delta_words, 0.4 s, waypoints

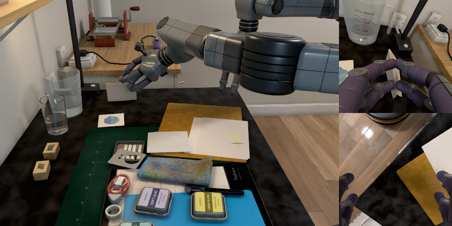R 249 416 1010, 0 100 0, -68 0 -74, 151, tips 22 -87 176, 22 87 176, -22 87 176, -22 -87 176. L -152 422 1046, -74 57 36, 20 -33 92, 0, tips 22 6 176, 22 -6 176, -22 -8 174, -22 9 173. Camera 1267, 0 47 88, 100 0 0

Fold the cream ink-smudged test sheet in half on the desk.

R right 0 L right 3 down 7 near 17 tipaway 16 cw 4 tipright 2t500469481i500544469m500536476r500465477
